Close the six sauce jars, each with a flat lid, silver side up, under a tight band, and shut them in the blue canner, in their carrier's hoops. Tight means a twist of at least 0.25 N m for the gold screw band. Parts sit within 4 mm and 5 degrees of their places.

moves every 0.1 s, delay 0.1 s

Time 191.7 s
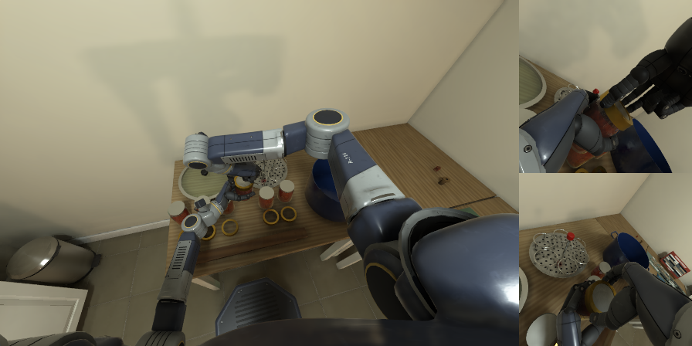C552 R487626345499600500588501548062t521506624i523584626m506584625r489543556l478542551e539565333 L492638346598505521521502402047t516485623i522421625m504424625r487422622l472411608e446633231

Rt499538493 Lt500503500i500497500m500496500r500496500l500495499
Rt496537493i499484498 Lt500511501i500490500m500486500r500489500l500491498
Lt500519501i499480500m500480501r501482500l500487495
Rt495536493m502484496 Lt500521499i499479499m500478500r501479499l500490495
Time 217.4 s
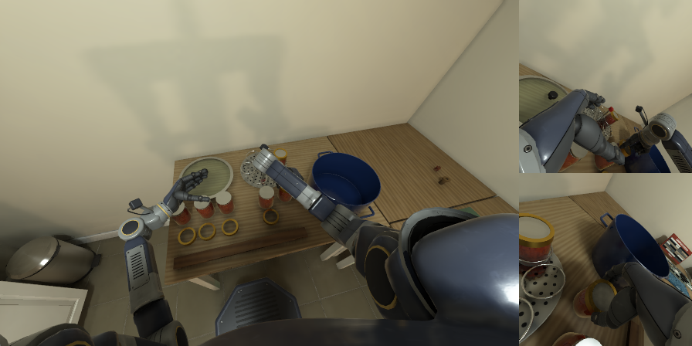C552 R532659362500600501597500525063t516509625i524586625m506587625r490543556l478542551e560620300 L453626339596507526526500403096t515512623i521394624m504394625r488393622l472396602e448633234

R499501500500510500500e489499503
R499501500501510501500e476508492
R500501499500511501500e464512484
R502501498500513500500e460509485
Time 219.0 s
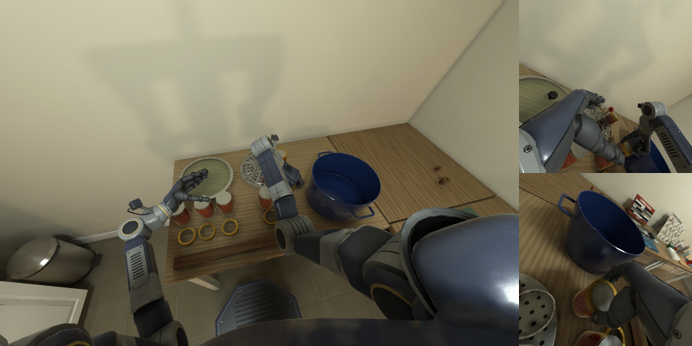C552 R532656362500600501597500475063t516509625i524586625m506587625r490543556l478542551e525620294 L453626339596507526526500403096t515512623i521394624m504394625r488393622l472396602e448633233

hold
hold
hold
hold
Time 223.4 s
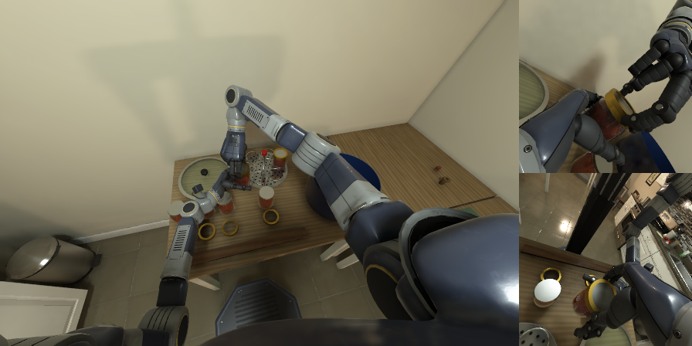C552 R483623356500600500481500402063t517509625i523587626m506587625r490543556l478542551e536578329 L487638358597507522522500403096t515512623i521394624m504394625r488393622l472396602e446633243

hold
hold
hold
Rt500535493
hold
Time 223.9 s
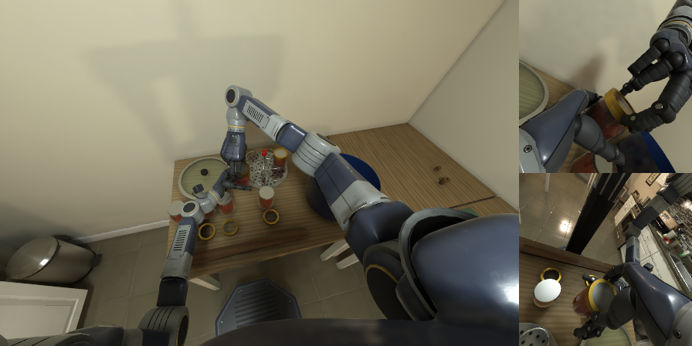C552 R483623356500600500481500402063t517509624i523587626m506587625r490543556l478542551e536578330 L487638358597507522523500403096t515512623i521394624m504394625r488393622l472396602e446633243

hold
R501498497
hold
Rt500535493m501482498
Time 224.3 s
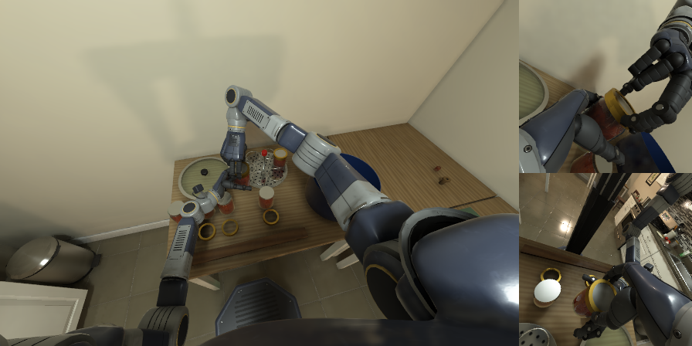C552 R483623356500600500481500402063t516509624i523587626m506587625r490543556l478542551e536579329 L487638358597507522523500403096t515512623i521394624m504394625r488393622l472396602e446633243

hold
Lt500490501i500505501m500505500r500505500l500503502
L500499497
L501499497i500506501m500505500l500504502
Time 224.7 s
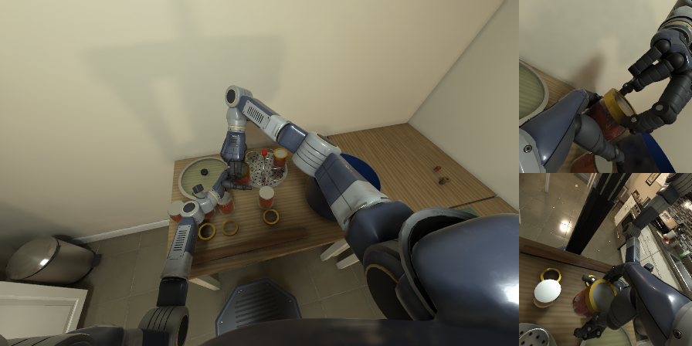C552 R483623356500600500481500402063t514509624i523587626m506588626r490543556l478542551e537579329 L487638357597507522523500403091t516504624i521398625m504398625r488398622l472398603e446633242

Lt499494500i500506500m500505500r500504500l500504502
Lt500493500i500505500m500505500r500504500
Lt500493500i500505500m500505500r500504500l500501500
Lt500493500i500505500m500505500r500504500l500501500
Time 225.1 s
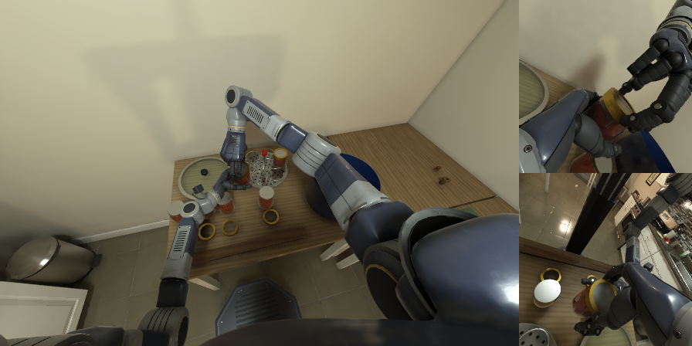C552 R483623356500600500481500402063t514509624i523587626m506588626r490543556l478542551e537579330 L488638357597507522523500403079t515498624i521405625m504403625r488402622l472401605e446633242

Lt500492500i500505500m500505500r500504500l500499500
Lt500493500i500505500m500505500r500504500l500506503
Lt500494500i500505500m500505500r500504500l501514504
Lt500496500i500505500m500505500r500504500l500502501
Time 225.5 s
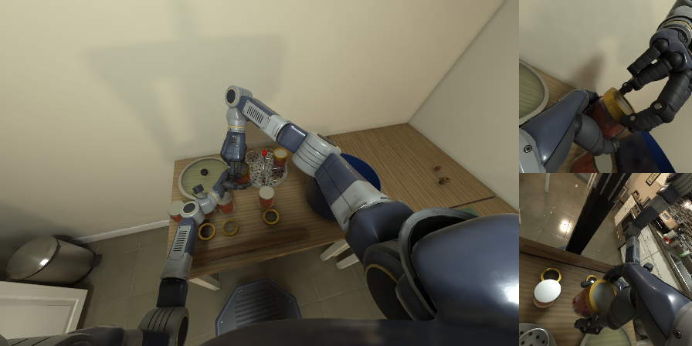C552 R483623356500600500481500402063t514509624i523587626m506588626r490543556l478542551e537579329 L488638357597507522523500403064t515489624i521411625m504409625r488406622l472405607e446633242

Lt500502500i500505500m500505500r500504500l500502501
Li500505500m500505500r500504500l500501501
Li500505500m500505500r500504500l500504501
Li500505500m500505500r500505500l500501500
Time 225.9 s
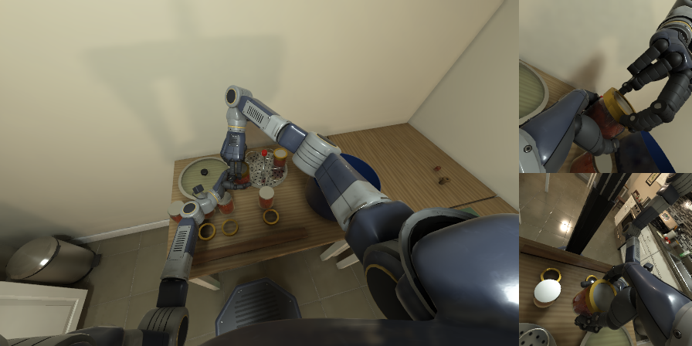C552 R483623356500600500481500402063t514509624i523587626m506588626r490543556l478542551e537579329 L488638357597507523523500403059t515491624i521417625m505416625r488411622l472409609e446633242

R500498499 Li500505500m499505500r500505500
Rt503534493m501481496 L500499498i500505500m499505500r500505500
Li501500500m500505500r500505500
R501498499501504500500 Li500499500m500505500r499505500
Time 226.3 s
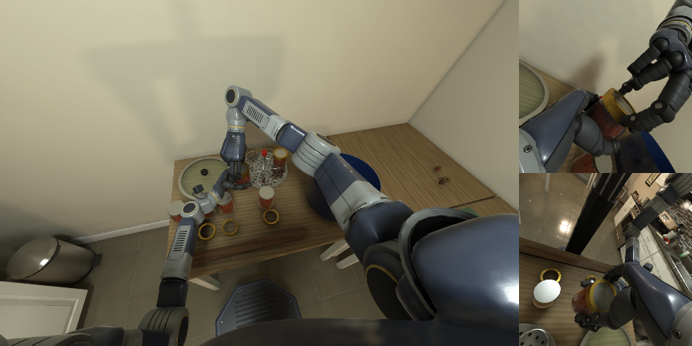C552 R483623356500600499481499402063t515509624i523587626m506588626r490543556l478542551e536579329 L487638357597507522523500403056t516492624i521422625m504421625r488418622l472412609e446633242

R501498499501516500500 Lt500495501i500502500m500500499r499509500
R502499498501531500500 Lt500490500i500505499m500501499r500501500
R502499498501544500500e542529492 Lt500484499i500508499m500502499r500501499
R502499498501552500500 Lm500503499r501502499
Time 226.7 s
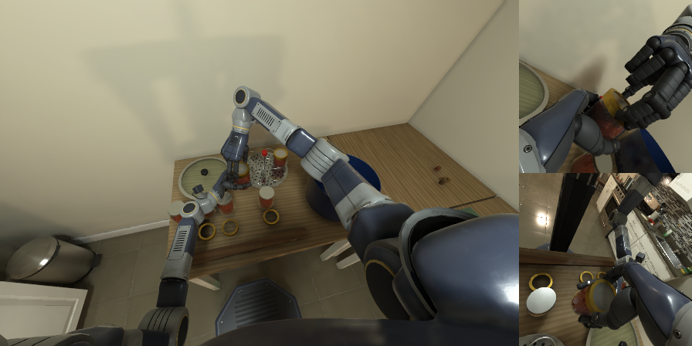C552 R483623356501600500450500413063t515509624i523587626m506588626r490543556l478542551e543584329 L488638357597507522522500403054t516491624i521422625m504422625r487420622l473412610e446633242

R502498498501556500500 Lm500504499l500499500
R501498498500557501500e537533476 Lt500488499r501502500
R500498498500556501500 Lr500502500
R499498498501556500500
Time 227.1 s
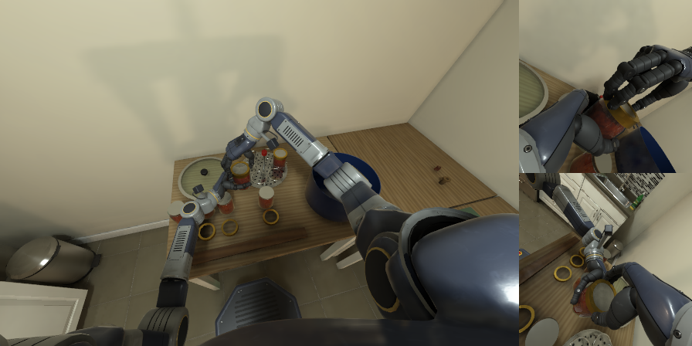C552 R483623356501600500402501479063t515509624i523587626m507588626r490543556l478542551e561598321 L488638357597507522522500403052t516489624i521422625m504422625r488420622l473411609e446633242

R498499498501556500500
R498499498501555501500
R498499499500555501500
R498499499500556500500
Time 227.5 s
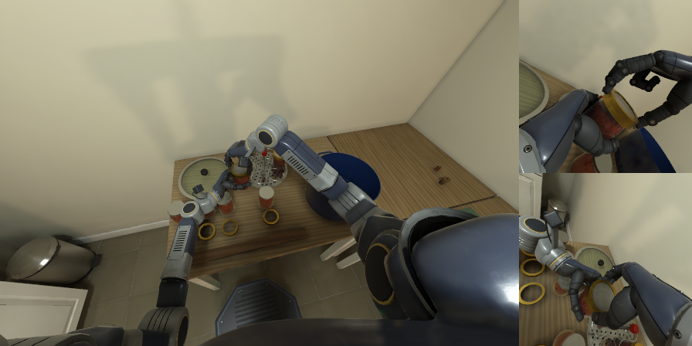C552 R483623355500600500419500559063t515509624i523587626m507587626r490543556l478542551e565609311 L487638357597507522522500403052t515489624i521422625m504422625r487420622l473411609e446633242

R498499499500556500500e472502504
R499499499501555500500
R499499499501555499500
R499499499500551499500e457489510
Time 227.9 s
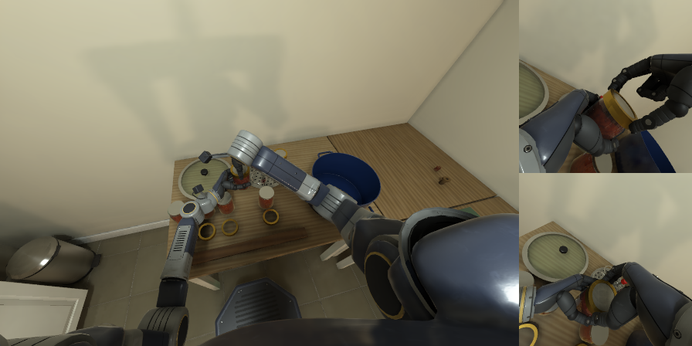C552 R482624356499600500490500599063t515509624i523587626m507587626r490543556l478542551e554611311 L487638357597507522522500403052t515489624i521422625m504422625r487420622l473411609e446633242

R499498499500538499500
R498498498500525500500e486478518
R498498498500519500500e505451537
R502499499499518500500e507440539
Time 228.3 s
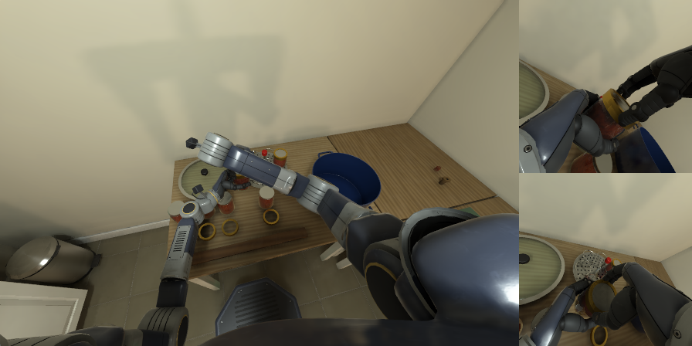C552 R482623356499600501541499591063t514509624i523587626m507588626r490543556l478542551e542605317 L487638357597507523523500403052t515489624i521423625m504423625r487420622l472411609e446633242

R503499500499519500500e499448527
R501499500499524500500e489450519
R500498499499536500500t504535493m500481497e476443514 Lt502488500r501503500l500499500
R501498499499547501500e467446507
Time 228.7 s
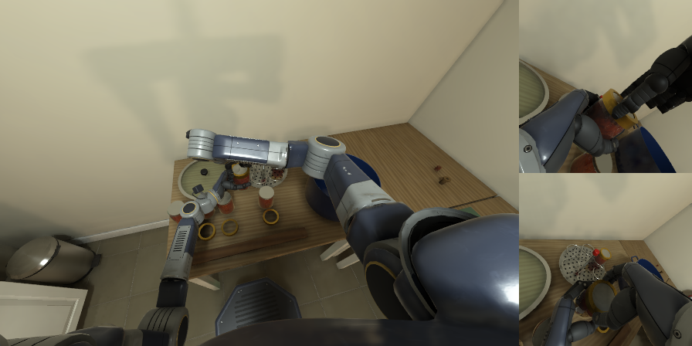C552 R482624356501600500569499572063t513509624i523587626m507588626r490543556l478542551e541581329 L487638357597507522522500403052t515489624i521423625m504423625r487420622l472411609e446633242

R501498500500553501500e465455499
R501498499500554500500t507535493i498482498e463465494
R501497499500548500500e470475492 Lm500501500r500502499l500502501
R501496498500538501500e478485492 Le500500501
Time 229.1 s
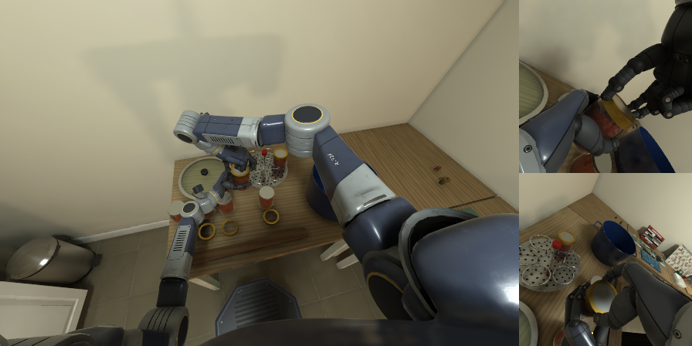C552 R482624357501600501600499503063t512509624i524586626m507588626r490543556l478542551e527560330 L488638357597507522522500402049t516488624i521424625m504425625r488422622l473409609e446632242

R502496498500522501500t509535493m498481496e488491496
Le499500500
hold
hold
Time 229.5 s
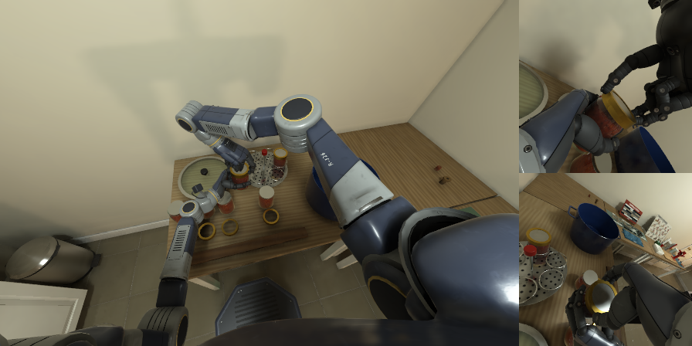C552 R482623357500600501597501476063t513509624i524586626m506587626r490543556l478542551e521556328 L488637357597507522522500402049t517488624i521424625m504425625r488423621l473409609e446633242

Lt499492500i500504500
Lt500498500i500501500l500501500
Rt508536493 Lt500501500i500499500m500499500r500499500l500499500
Lt500502500i500498500m500497500r500497500l500498499
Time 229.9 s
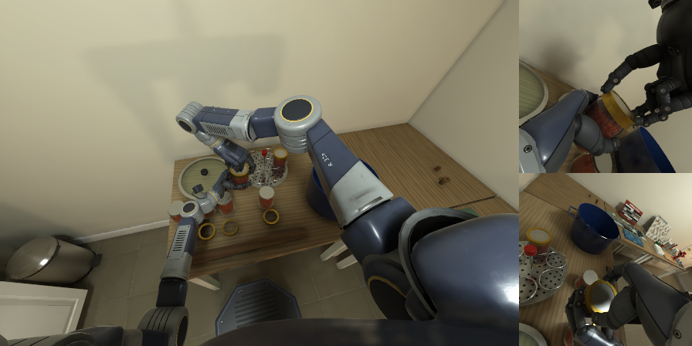C552 R482624356500600500597500477063t516508624i524586626m506587625r490543556l478542551e522556328 L488638357597507522522500402050t517489624i521423625m504425625r488423621l473410609e446633242

Lt500503500i500497500m500496500r500496500
R501498499 Lt500504500i500496500m500494500r500494500l500496498
Rt501536493m501484498 Lt499512500i500485500m500485500r500486500l500491496
Lt499518500i499475499m500478501r500482500l500490495
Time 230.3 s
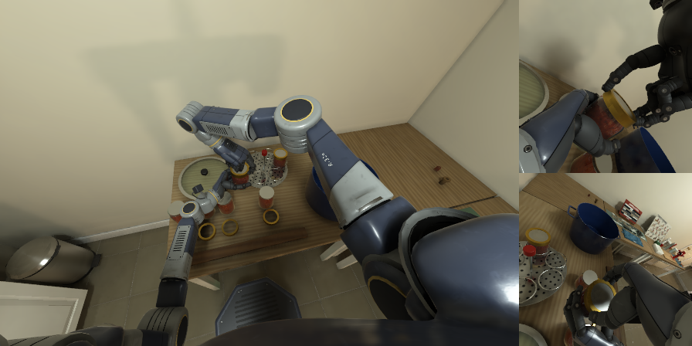C552 R482623357500600500597500476063t520508624i523586626m505586625r490543556l478542551e522556328 L487638357597507522522500403060t517493624i521417625m504419625r488417621l473406607e446633242

Rt499536492m501484497 Lt499517499i499474496m500478500r500482500
Li500489498m500486500l499496498
Rt498536493 Li501500500r499494500l499499500
Li500502501r499495500
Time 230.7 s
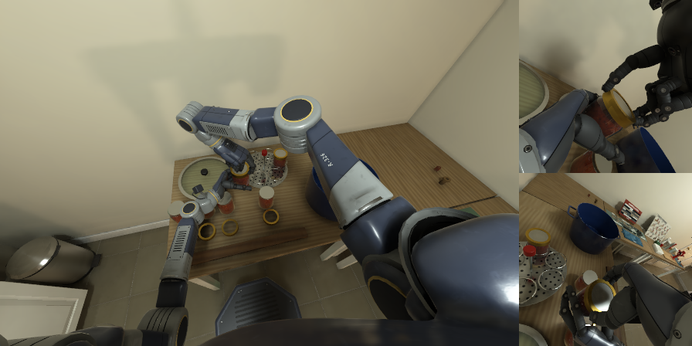C552 R482623357500600500597500476063t519509624i523587625m506586626r490543556l478542551e521556328 L487638357597507522523500403096t515512623i521393624m504395625r488397621l472396602e446633242

Rt498535493 L500499499l500499500
L495499498
L488498496
L480497493
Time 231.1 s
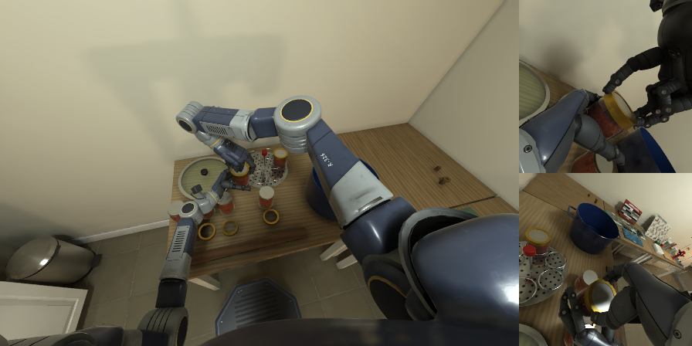C552 R482623356500600500597500476063t517509624i523586625m506587626r490543556l478542551e521556328 L486638357597507522523500403096t515512623i521394624m503394625r487393621l472397603e446633242

R501498499500499500500 L471497491
R502499500500495500500 L462496488
R504500502500489500500t499535493m501482497 L457493486
R506502504500481500500 L460490482500499500500
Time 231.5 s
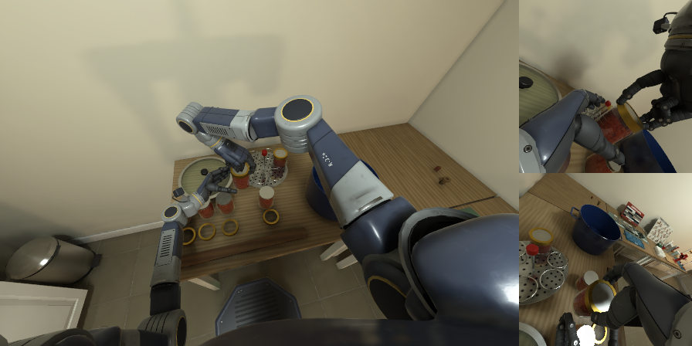C552 R483624357500600500599500484063t516509624i523586625m506587626r490543556l478542551e523555329 L469636352597507523523500403096t515512623i521395624m503394625r487393621l472397603e446633240

R507505507500473500500 L467487479
R509506510500463500500 L475485478500499500500
R511507512500456500500e525489507 L482483480501499500500
R511509513500452500500e531485506 L488486483
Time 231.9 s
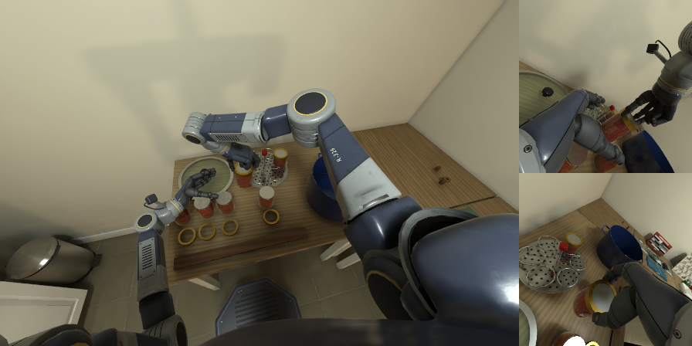C552 R486627361500600500596500529063t514509624i524586625m507587626r490543556l478542551e528553331 L457631344597507525525499403096t515512623i521395624m504394625r487393621l472397603e447633236

R511509515501450500500e536485505 L491489486500499500500
R511508515501450500500e541485503 L495492490
R511508515500450500500t503535493m500482496e544488501 L497494493
R511509515500449500500e547491498
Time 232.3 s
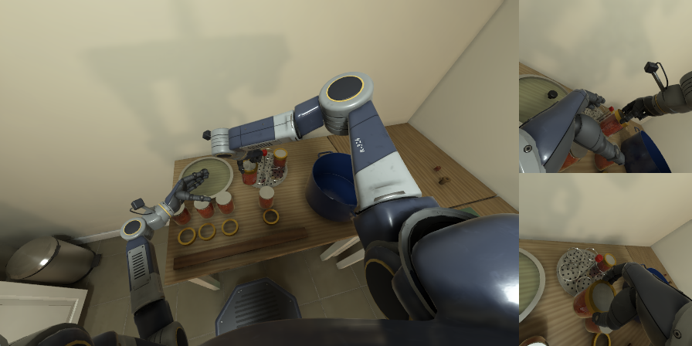C552 R490632368501600500549500587063t514509624i524586625m507587626r490543556l478542551e544547333 L453627339596507526526500403096t515512623i521395624m504394625r487393621l472397603e448633233

R511509514500449501500e548494495
R510509514500449501500e545498493
R509508513501452501500e537497492
R507505510501465501500
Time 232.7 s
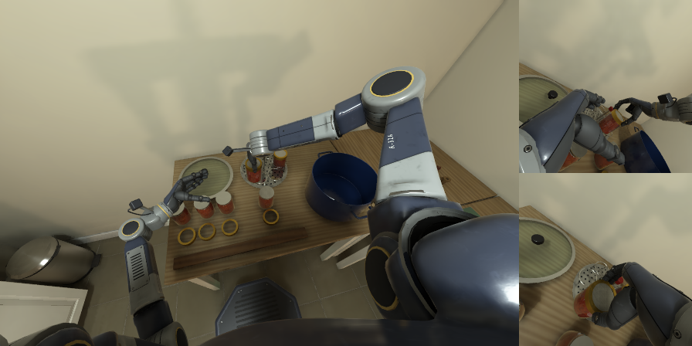C552 R495637374501600500473501596063t514509624i524586625m507587626r490543556l478542551e564544331 L453626339596507526526500403096t515512623i521395624m504394625r487393621l472397603e448633233

R505502507500478501500e508496497
R503501505500483501500e500492498
R503501505500483501500e498494499
R503501505501483501500t504535493i498482499m499482496e505506500
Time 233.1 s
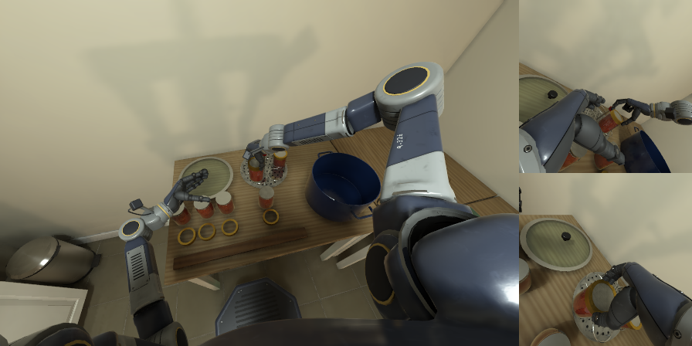C552 R497639377501600500441500580063t514509624i524586625m507587626r490543556l478542551e570541329 L453626339596507526526500403096t515512623i521395624m504394625r487393621l472397603e448633232

R503501505501483500500e519526499
R504502505500482500500e527543497
R505502505500481500500e526549495
R504501504501481500500e518550493
